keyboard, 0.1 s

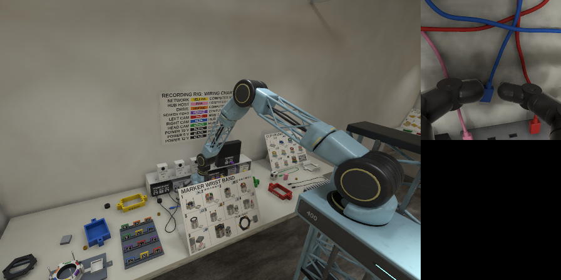R -50 818 1043, -18 98 9, -93 -14 -35, 14, tips 0 -20 158, 30 125 157, 0 18 160, -30 124 157. Base. Camera 1636, 2 39 92, 100 -5 0

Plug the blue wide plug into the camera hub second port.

> a1 f4 w1 x1
